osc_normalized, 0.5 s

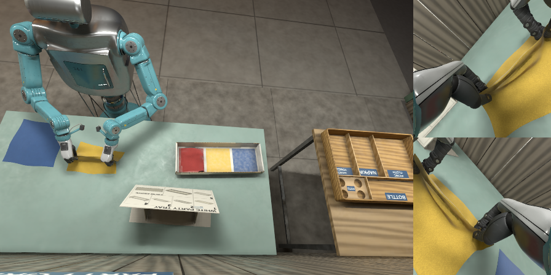R 532 -58 847, 7 0 -100, 99 11 7, 0, tips 16 32 124, 22 46 124, 4 46 125. L 539 126 849, 6 -1 -100, -98 19 -7, 0, tips 16 -30 124, 20 -45 124, 4 -45 125. Base. Camera 936 499 2076, -42 11 -90, -1 99 13

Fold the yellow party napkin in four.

[0.018, 0.005, 0.182, 0.011, -0.073, 0.025, 1.00, 0.000, 0.000, 0.000, 0.000, 0.000, 0.000, 0.000, 0.000, 0.000, 0.004, 0.001, 0.179, -0.014, -0.078, 0.025, 1.00, 0.000, 0.000, 0.000, 0.000, 0.000, 0.000, 0.000, 0.000, 0.000, 0.000, 0.000, 0.000]
